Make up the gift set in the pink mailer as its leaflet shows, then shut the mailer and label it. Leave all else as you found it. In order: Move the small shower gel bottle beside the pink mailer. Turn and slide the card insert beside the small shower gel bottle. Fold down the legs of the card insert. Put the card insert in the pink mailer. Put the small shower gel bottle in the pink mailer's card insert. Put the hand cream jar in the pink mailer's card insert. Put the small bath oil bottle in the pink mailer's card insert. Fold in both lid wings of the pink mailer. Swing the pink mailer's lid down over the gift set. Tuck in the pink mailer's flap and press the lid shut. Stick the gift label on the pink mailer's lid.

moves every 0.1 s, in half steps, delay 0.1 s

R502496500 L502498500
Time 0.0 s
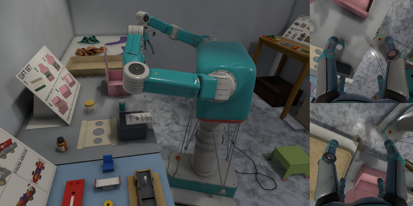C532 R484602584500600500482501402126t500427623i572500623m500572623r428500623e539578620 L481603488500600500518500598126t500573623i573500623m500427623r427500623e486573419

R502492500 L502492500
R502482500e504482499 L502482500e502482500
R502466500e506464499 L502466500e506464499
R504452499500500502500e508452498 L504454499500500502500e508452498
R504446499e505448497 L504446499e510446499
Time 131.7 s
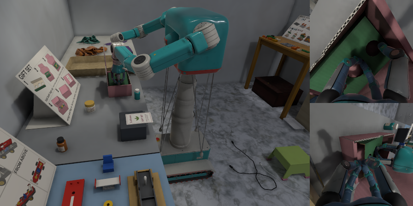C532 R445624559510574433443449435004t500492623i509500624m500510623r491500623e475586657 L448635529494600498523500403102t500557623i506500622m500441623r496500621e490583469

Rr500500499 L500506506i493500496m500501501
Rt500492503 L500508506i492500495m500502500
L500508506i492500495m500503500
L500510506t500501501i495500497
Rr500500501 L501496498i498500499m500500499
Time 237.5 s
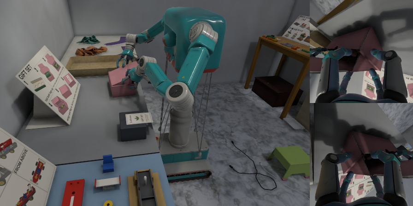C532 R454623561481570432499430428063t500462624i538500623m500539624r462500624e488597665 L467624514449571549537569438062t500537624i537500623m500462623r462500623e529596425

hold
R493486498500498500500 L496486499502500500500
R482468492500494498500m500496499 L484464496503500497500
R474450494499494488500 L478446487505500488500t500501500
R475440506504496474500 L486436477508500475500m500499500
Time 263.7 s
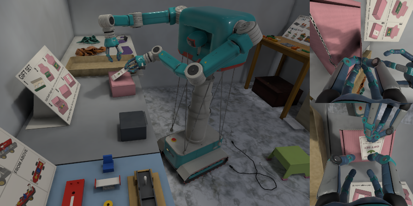C532 R443601542514599492452500412043t500472623i528500623m500528623r472500623e470557610 L460614541410544495477444421001t500507623i507500622m500492623r494500623e555598489

Lm501511494
Lm501511494
Lm501511494
R500498498 L502498501i492500495m501511494
R494502491500498498500 L502510501m501511494
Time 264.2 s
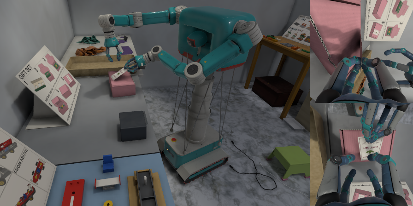C532 R443602542515599492452500412043t500472623i528500623m500528623r472500623e470557609 L460615541410544495477444421001t500507623i507500622m500492623r494500623e555598489

R487506483501498496500 L502524501m501511493
R485508481 L504528501m501511493
R487506483501498498500 L504526501m501511494
R492502492 L502514501m501511494
Lm501511494
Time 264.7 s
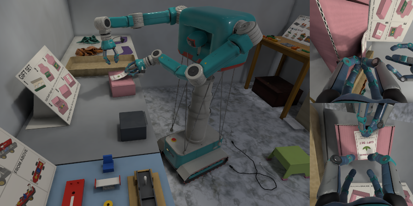C532 R440604538518598493454502411043t500472623i528500623m500529623r472500623e472556600 L460621541410544495477444421001t500507623i507500622m500492623r494500623e557601490

Lm501511494
R502496501 Lm501511494
Lm501511494
Lm501511494
Lm501511494
Lm501511494
Lm501511494
Lm501511494
Lm501511494
Li492501496m501511494
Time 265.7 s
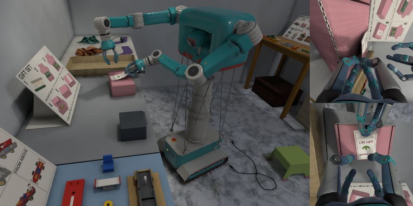C532 R439604538517598493454502411043t500472623i528500623m500529623r472500623e472556601 L460621541410544495477444421001t500507623i507500622m500492623r494500623e557601490

Li492501496m501511494
L502498501500502500500i492501496m501511494
L502498501502504500500m501511494
Lm501511494
L504496501502502501500m501511494
L505496503502504501500m501511494
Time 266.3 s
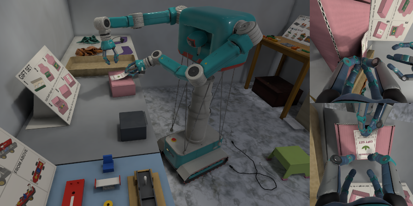C532 R439604538517598493454502411043t500472623i528500623m500529623r472500623e472556601 L460621541410544497475445420001t500507623i507500622m500492623r494500623e557601489

Lm501511494
L502498501502504501500m501511494
Lm501511494
L502498501502502500500m501511494
L503496503502504500500i492501496m502511494
